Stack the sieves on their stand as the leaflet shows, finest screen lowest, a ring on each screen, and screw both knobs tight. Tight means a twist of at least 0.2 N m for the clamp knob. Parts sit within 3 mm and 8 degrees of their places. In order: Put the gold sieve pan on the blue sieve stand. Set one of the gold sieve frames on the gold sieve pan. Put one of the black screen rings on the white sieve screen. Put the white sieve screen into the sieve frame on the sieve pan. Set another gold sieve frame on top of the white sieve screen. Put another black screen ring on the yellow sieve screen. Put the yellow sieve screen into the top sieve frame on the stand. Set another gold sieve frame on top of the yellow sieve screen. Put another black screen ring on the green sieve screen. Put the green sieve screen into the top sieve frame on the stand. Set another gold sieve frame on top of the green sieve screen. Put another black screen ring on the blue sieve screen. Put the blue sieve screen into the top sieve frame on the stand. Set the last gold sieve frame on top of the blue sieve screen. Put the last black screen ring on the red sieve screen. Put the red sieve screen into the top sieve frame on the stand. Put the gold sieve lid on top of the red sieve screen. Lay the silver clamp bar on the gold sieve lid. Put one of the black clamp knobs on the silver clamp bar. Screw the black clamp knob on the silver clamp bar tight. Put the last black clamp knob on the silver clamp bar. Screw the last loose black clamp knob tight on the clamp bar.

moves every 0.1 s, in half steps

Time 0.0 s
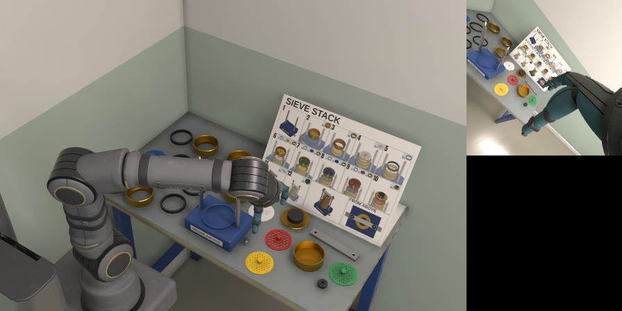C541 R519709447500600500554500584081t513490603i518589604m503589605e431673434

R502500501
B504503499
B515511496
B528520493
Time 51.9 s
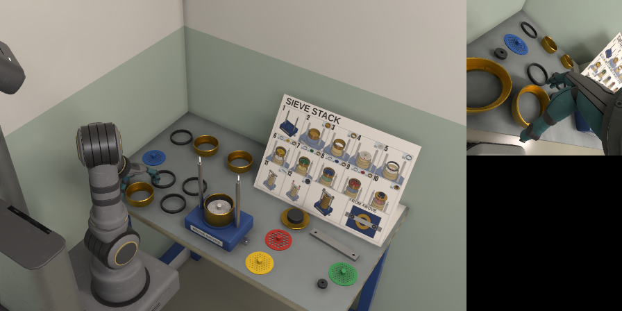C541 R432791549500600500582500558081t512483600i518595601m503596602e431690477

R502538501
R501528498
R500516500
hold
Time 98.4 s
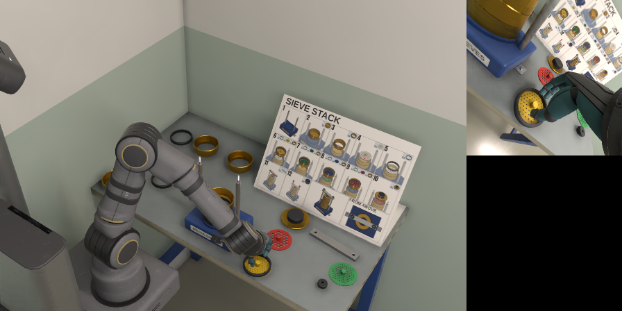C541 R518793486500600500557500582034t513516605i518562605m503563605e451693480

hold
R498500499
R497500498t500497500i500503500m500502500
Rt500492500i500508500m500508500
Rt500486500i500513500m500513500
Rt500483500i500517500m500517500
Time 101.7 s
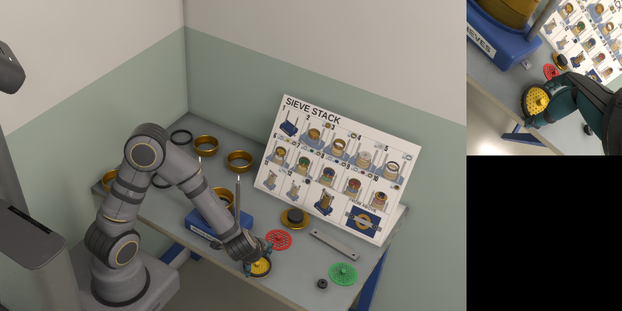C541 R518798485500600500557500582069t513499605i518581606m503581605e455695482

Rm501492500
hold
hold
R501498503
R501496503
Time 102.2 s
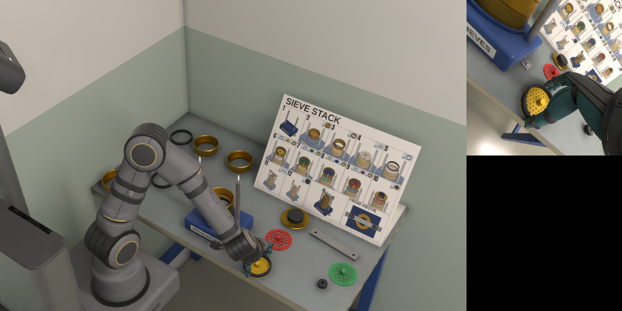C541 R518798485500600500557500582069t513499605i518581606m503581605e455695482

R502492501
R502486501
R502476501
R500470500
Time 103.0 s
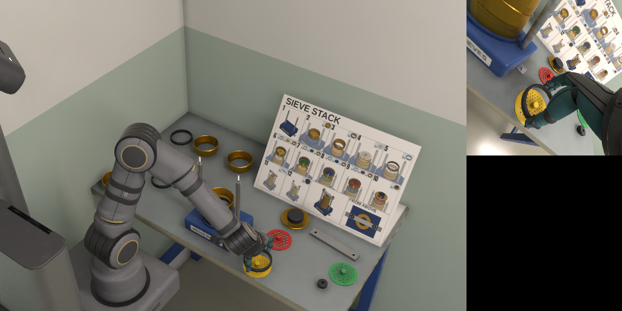C541 R518793486500600500557500582069t513499605i518581606m503581605e451693479

R502500501
hold
hold
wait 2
R498508499
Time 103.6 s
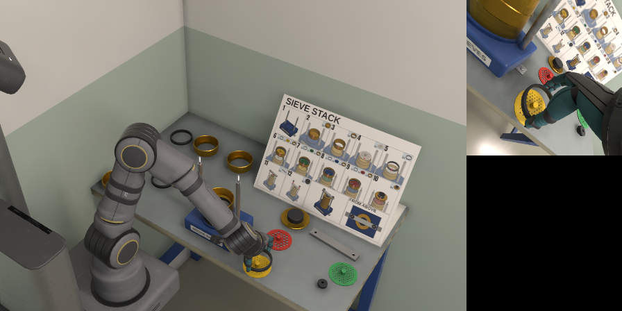C541 R518793486500600500557500582069t513499605i518581606m503581605e451693479

R497516498
R495526497
R497530498
R498526499
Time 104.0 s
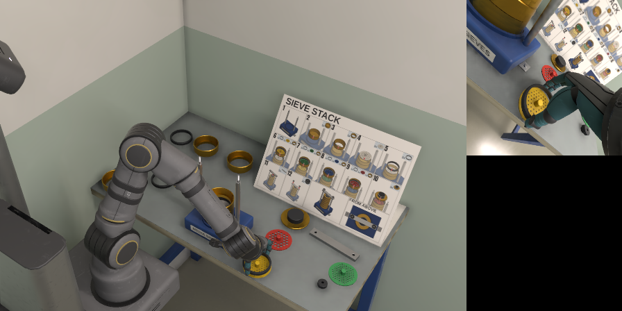C541 R517796485500600500557500582069t513499605i518581606m503581605e453694481

R500518500
hold
hold
hold
hold
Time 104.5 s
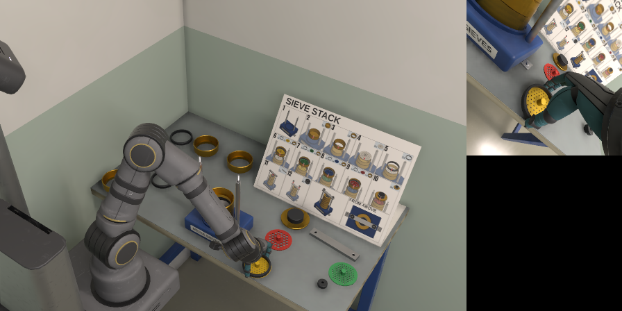C541 R517798485500600500557500582069t513499605i518581606m503581605e455695482

Rt500511501i500492501m500496500
Rt501500500i500499500m500499500
Rt500499500i500501500m500501500
Rt500499500i500502500m500502500
Rt500499500i500502500m500503500
Rt500498500i500503500m500503500
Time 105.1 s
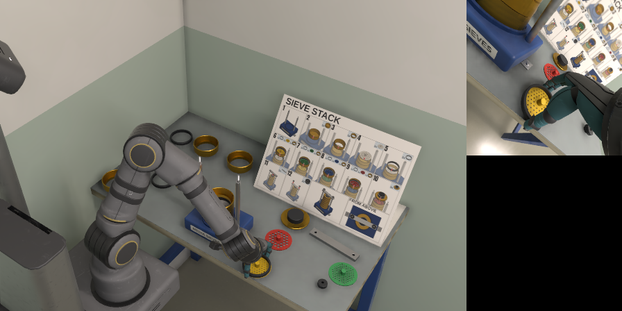C541 R517798485500600500557500582075t513496605i518584605m503584605e455695482

Rt500492498i500507498m500508499
hold
Rt500494498i500505498
hold
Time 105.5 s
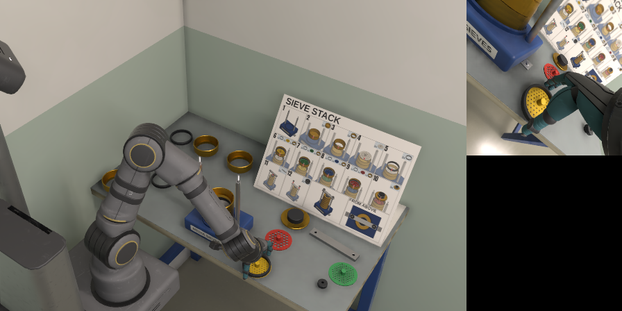C541 R517798485500600500557500582081t513489603i518590604m503591604e455695482

hold
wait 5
R502494501
R502484501
R502472501
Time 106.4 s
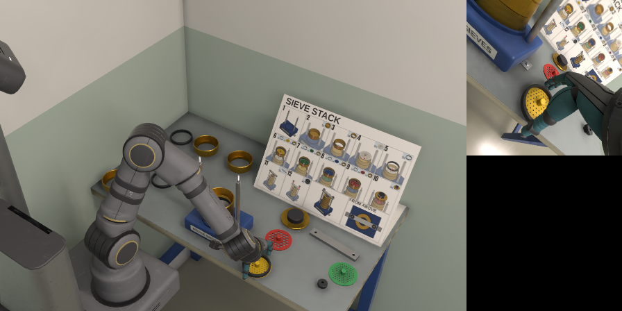C541 R517797485500600500557500582081t513488602i518591603m503591604e454695481

R504468500
R506470501
hold
hold
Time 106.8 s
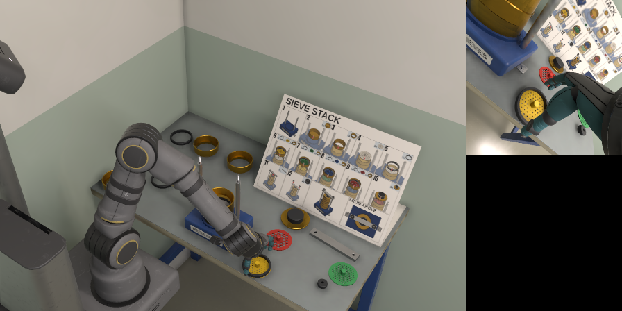C541 R518793485500600500557500582081t513488602i518591603m503591604e451693479

hold
Rt500505502i499495502m500495501
Rt500511502i499490502m500489501
Rt500511502i500489502m500489501
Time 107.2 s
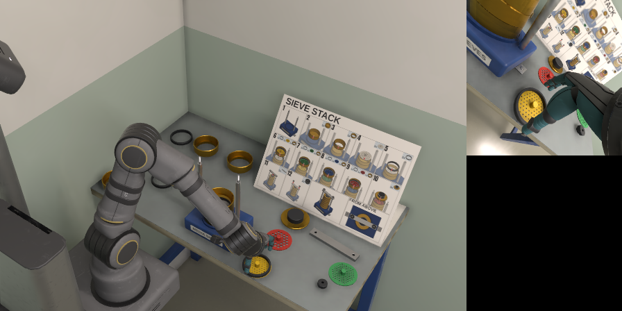C541 R518793485500600500557500582081t513492604i518587605m503587605e451693479

Rt500510500i500491500m500488500
Rt500511500i500490500m500488500
Rt500512500i500489500m500488500
Rt500512500i500488500m500488500
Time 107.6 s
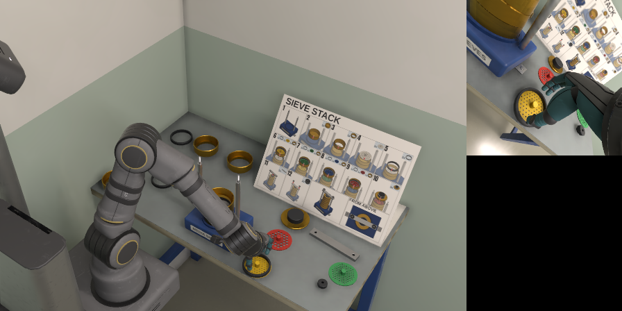C541 R518793485500600500557500582054t513506604i518573605m503572605e451693479

Rt500510500i500490500m500495500
Rt500503500i500495500m500495500
Rt500503500i500497500m500497500
Rt500501500m500499500
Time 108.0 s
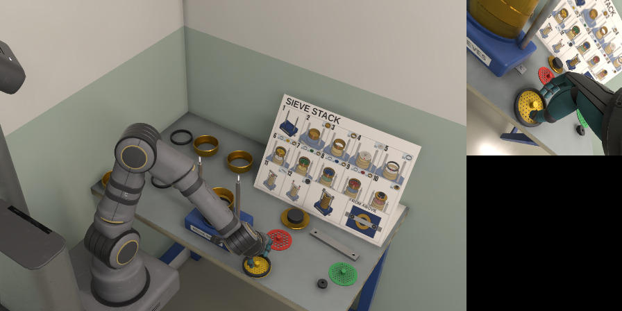C541 R518793485500600500557500582038t513513605i518564605m503564605e451693479

Rt500508499i500494499m500497499
Rt500501500i500499500m500499500
Rt500508499i500494499m500496499
Rt500498500i500502500m500500501
Rm500501500
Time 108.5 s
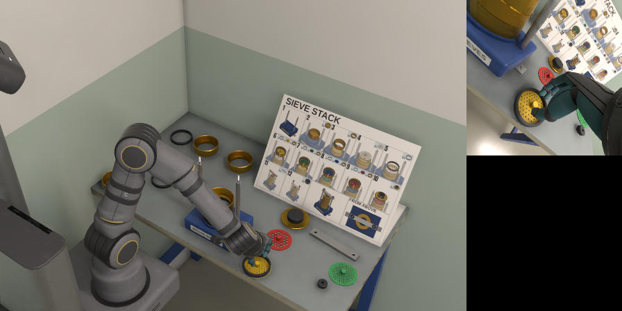C541 R518793485500600500557500582029t513519604i518559605m503561605e451693479

hold
hold
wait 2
R498500499
R496500500t500496500i500504500m500503500
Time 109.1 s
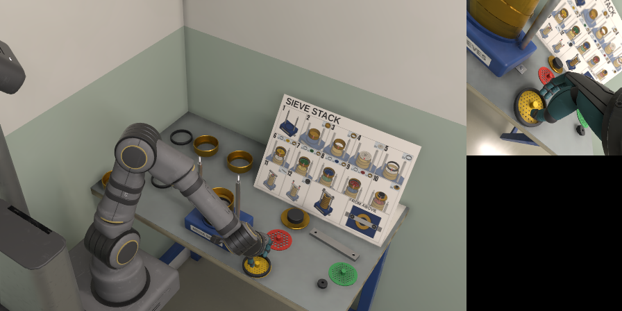C541 R518793485500600500557500582034t513516604i518562605m503563605e451693479

Rt500491500i500509500m500509500
Rt500486500i500514500m500514500
Rt500483500i500517500m500517500
Rt500482499i500517500m500518500
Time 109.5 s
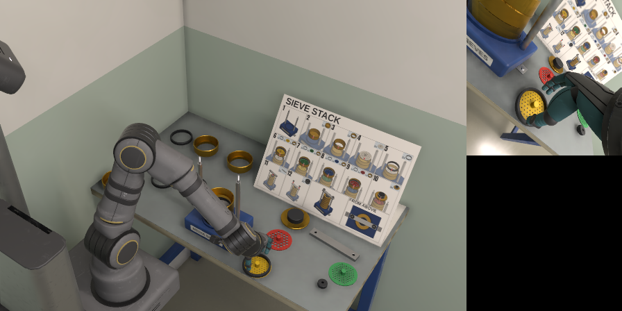C541 R518793485500600500557500582066t513501604i518579605m503579605e450693478

R500500500t500483497i500516497m500517498
Rt500488497i500510497
hold
hold
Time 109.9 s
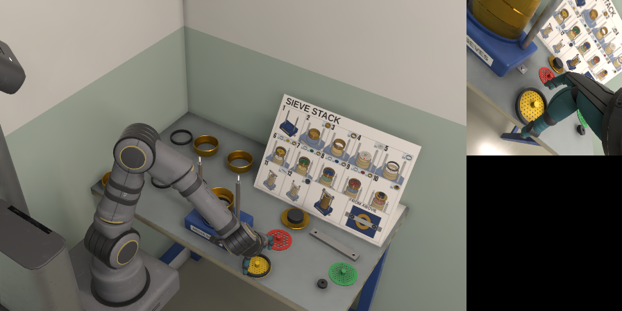C541 R517793485500600500557500582081t513486601i518589604m503593603e450693478

hold
R500510500
R500522500
R500532500
R502532501e528518527
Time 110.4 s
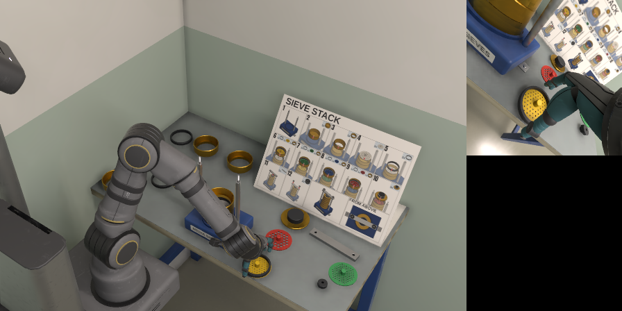C541 R517796485500600500557500582081t513486601i518589604m503593603e452694480

R500524500
hold
hold
Rt500503501i500496501m500498501
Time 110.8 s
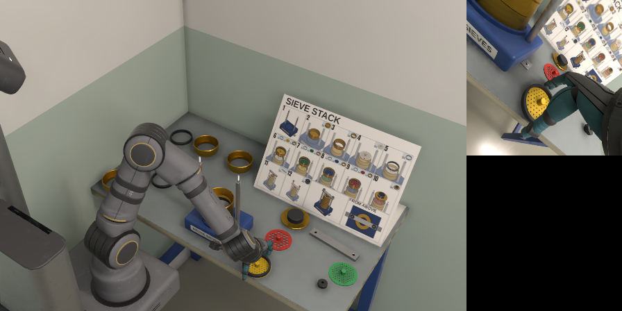C541 R517798485500600500557500582081t513486601i518589604m503593603e455695482

Rt500508503i500490501m500492502
R502500501t500511503i500488501m500488502
Rt500510502m500489501
Rt500507501i500498499m500489500
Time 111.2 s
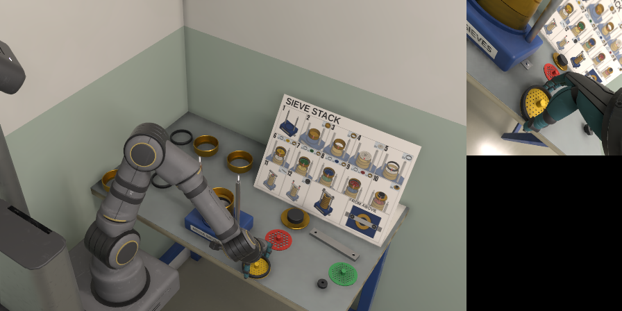C541 R517798485500600500557500582073t513495604i518579605m503581605e455695483

Rt500494498i500503500m500495500
Rt500501500i500499500m500501500
Rt500514502i500493501m500499500
Rt501524502i500487500m500495500
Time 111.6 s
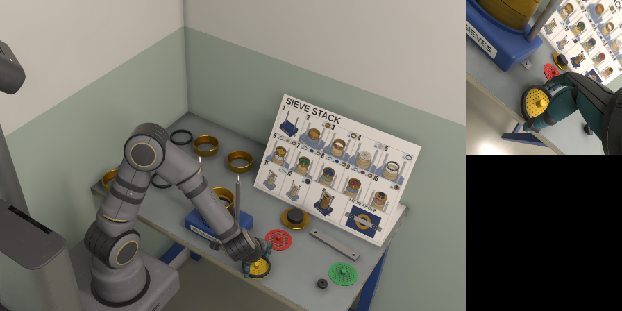C541 R517798485500600500557500582071t513496604i518579605m503580605e455695483

Rt501527501i500484500m500492500
Rt501524501i499483500m501491500
Rt501524500m501490499
Ri499483500
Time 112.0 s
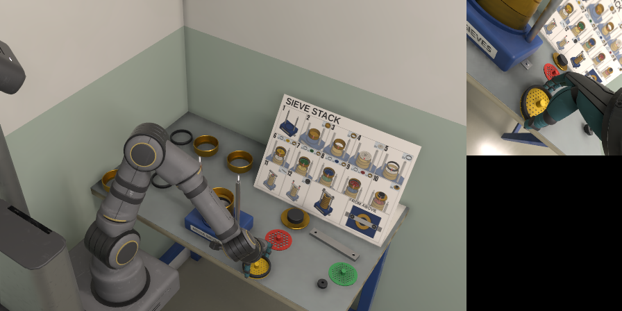C541 R517798485500600500557500582069t513497604i518578605m503579605e455695483

hold
R500498500
R500496500
R500490500
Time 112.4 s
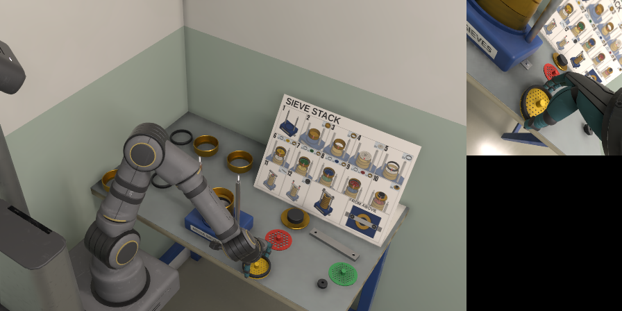C541 R517798485500600500557500582069t513497604i518578605m503579605e455695482

R502486501
R502476501
R502470501
R501470503
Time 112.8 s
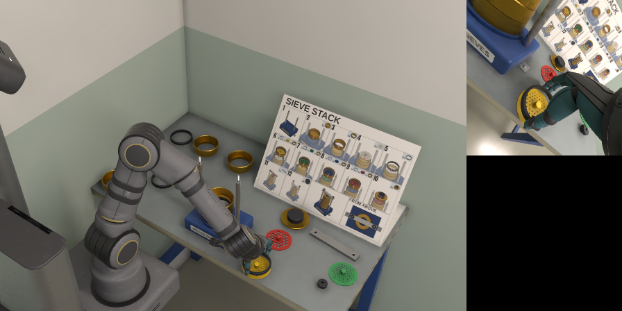C541 R518795485500600500557500582069t513497604i518578605m503579605e452694481

R502478504500498500500
hold
R503498502
hold
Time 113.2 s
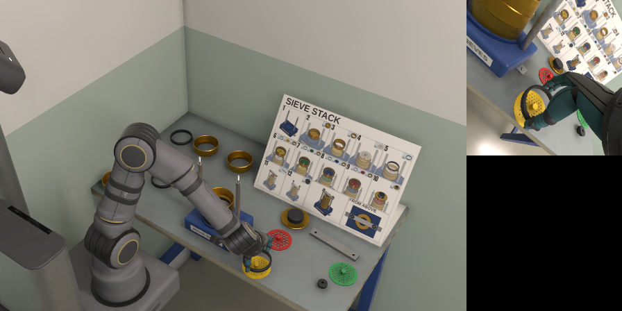C541 R518793486500600500556500583069t513497604i518578605m503579605e450693479

hold
hold
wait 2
R497508498
R495516497
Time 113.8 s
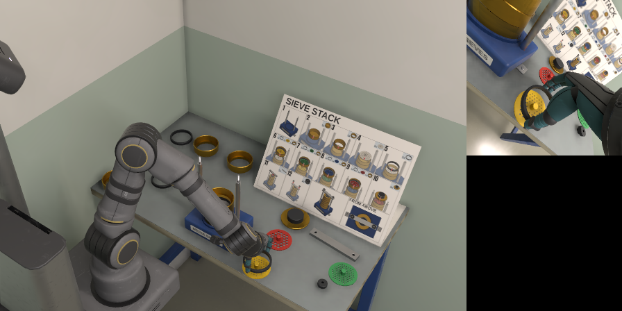C541 R518793485500600500556500583069t513497604i518578605m503579605e451693480

R495526497
R497528498
R498526499
R500518500
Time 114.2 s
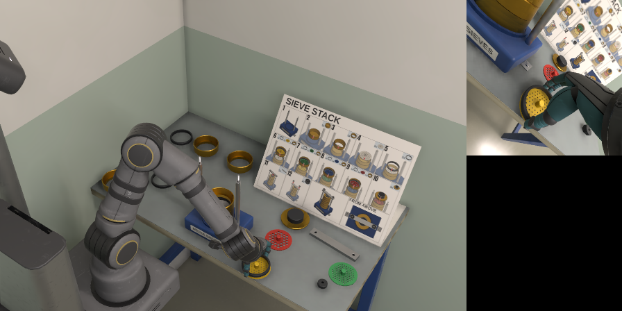C541 R517797485500600500556500583069t513497604i518578605m503579605e453694481

hold
hold
hold
hold
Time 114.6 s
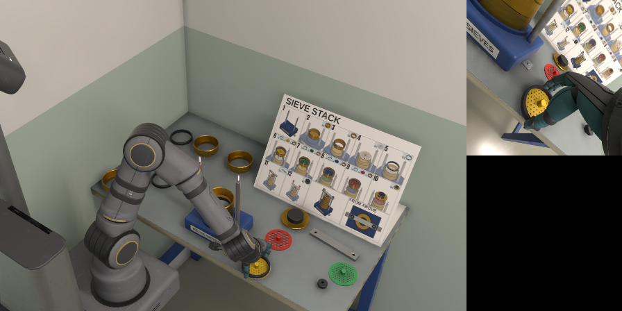C541 R517798485500600500556500583069t513497604i518578605m503579605e455695482

hold
R503500499t501518501i499487500m500493500
Rt500506501i500496500m500498500
Rt500499500i500501500m500501500
Rt500499500i500502500
Rt500499500i500502500m500502500
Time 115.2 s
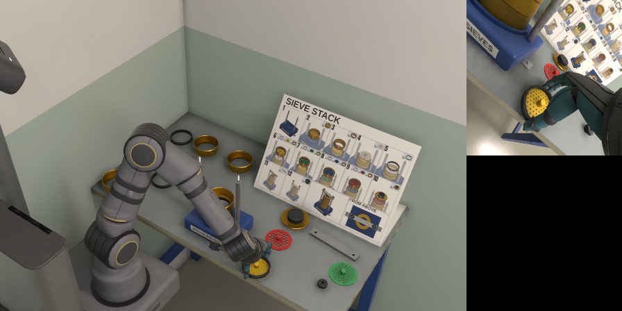C541 R517798485500600500556500583073t513494604i518580605m503580605e455695482

Rt500499500i500502500m500503500
Rt500496499i500506500m500507500
Rt500492497i500510498m500510499
Rt500494498
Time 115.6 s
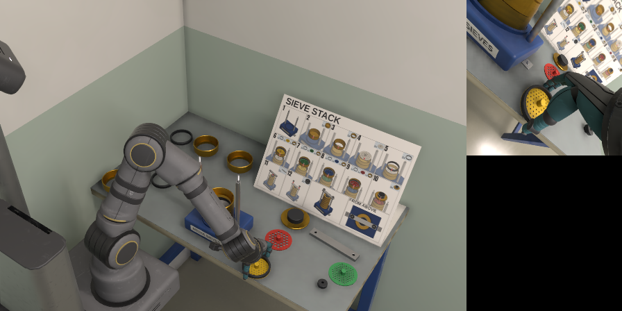C541 R517798485500600500556500583081t513489603i518588604m503589605e455695482

hold
R500498500t500499500
R500488500
R500478500
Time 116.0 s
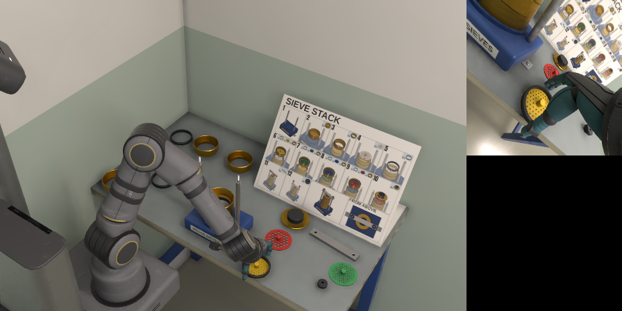C541 R517797485500600500556500583081t513487602i518591603m503591604e454695482

R503468499
R504466498
R506476499
R504486498
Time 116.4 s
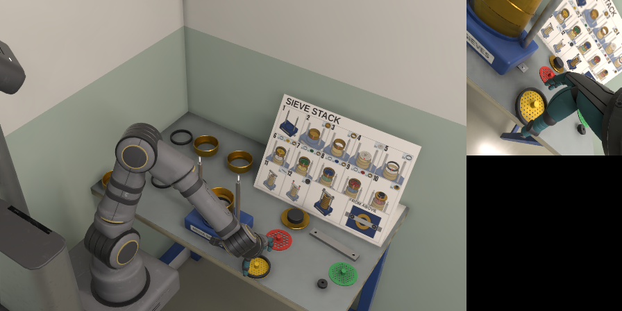C541 R518793484500600500556500583081t513487602i518591603m503591604e451693479

hold
Rt500503501i500499501m500498501
Rt500508502i499493502m500492501
Rt500511502i499489502m500489501
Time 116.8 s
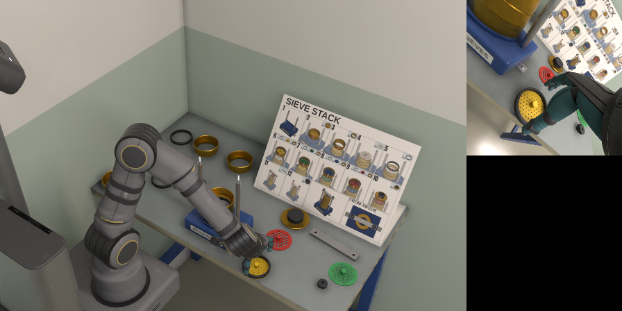C541 R518793484500600500556500583081t513490603i518589604m503589605e451693479

Rt500510501i500490501m500489500
Rt500511501i500490500m500488500
Rt500513500i500488500m500488500
Rt500513500i500487500m500488500
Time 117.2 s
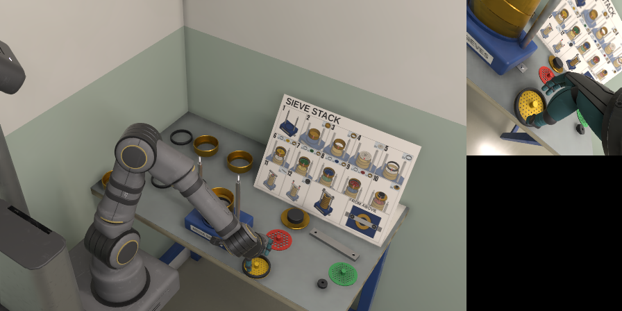C541 R518793484500600500556500583058t513503604i518575605m503574605e451693479

Rt500512500i500488500m500489500
Rt500503500i500498500m500499500
Rt500509499i500494499m500497499
Rt500502500i500498500m500497500
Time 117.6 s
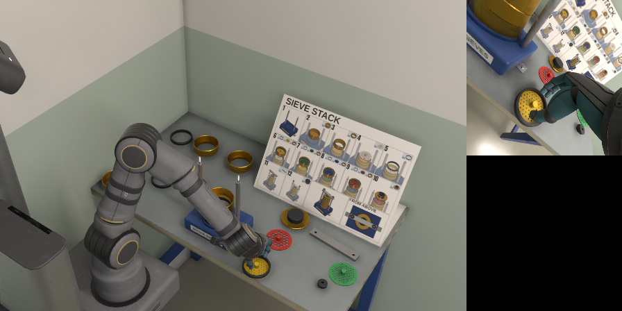C541 R518793484500600500556500583037t513515604i518564605m503566605e451693479

Rt500503500i500496500m500497500
Rt501511498i500492499m500495499
Rt500501500i500499500m501500500
Rt499498500i500502500m500500501
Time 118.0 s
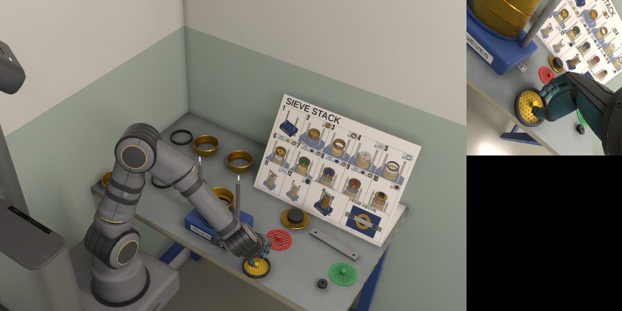C541 R518793484500600500556500583027t513521604i518559605m504562604e451693479

Rm500501501
hold
hold
R502510501
R502520501
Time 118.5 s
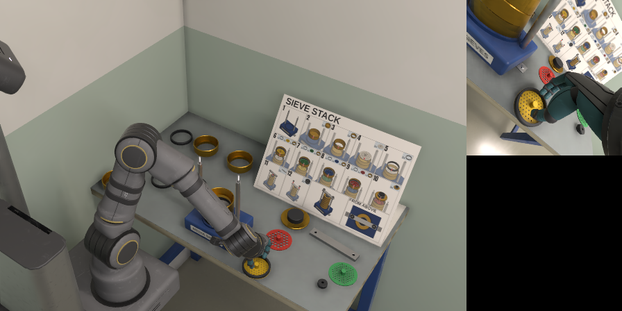C541 R518793484500600500556500583034t512516604i518563605m503563605e451693479

R500526500
R500526500
hold
hold
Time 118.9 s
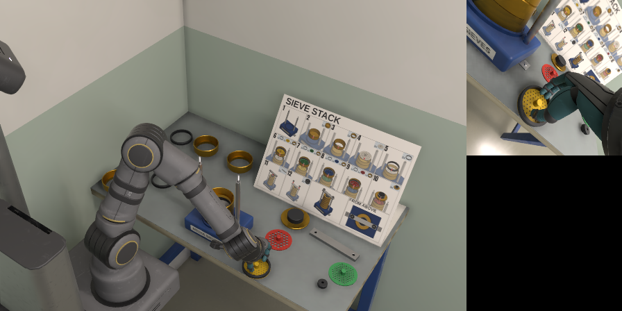C541 R518797485500600500556500583034t512516604i518563605m503563605e454695481

hold
Rt500502500i500498500m500497500
Rt500505500i500496500m500495500
Rm500495500
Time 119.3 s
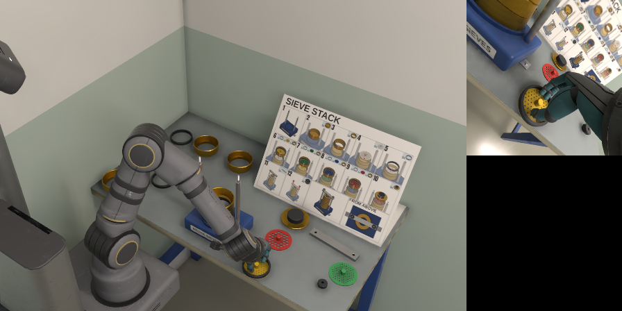C541 R518797484500600500556500583028t512519604i518560605m503559605e454695482

Ri500496500m500495500
Rt500503500i500496500m500495500
Rt500503500i500496500m500495500
Ri500496500m500495500
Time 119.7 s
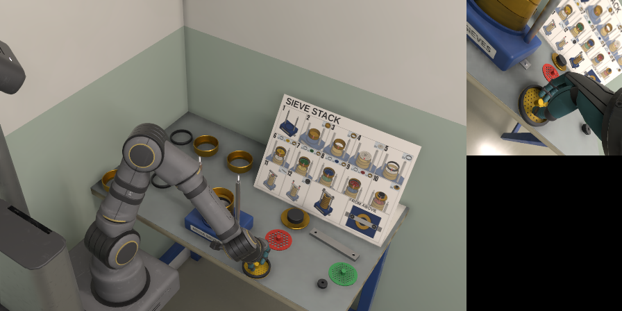C541 R518797484500600500556500583020t513522604i518555605m503554605e454695482

Rt500503500i500496500m500495500
Rt500503500i500496500m500495500
Rt500503500i500496500m500495500
Rt500504500i500496500m500495500
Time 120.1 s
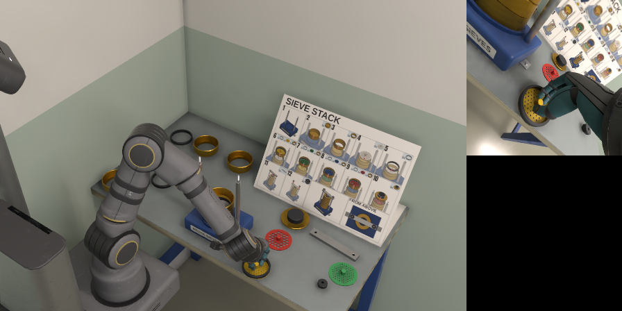C541 R518797484500600500556500583011t513525604i518551605m503548606e454695482

Ri500496500m500494499
Rt500504500i500496500m500495499
Rt500499500i500498500m500499500
Rt500505499i500498499m500499499
Rt501510497i500496498m500498499
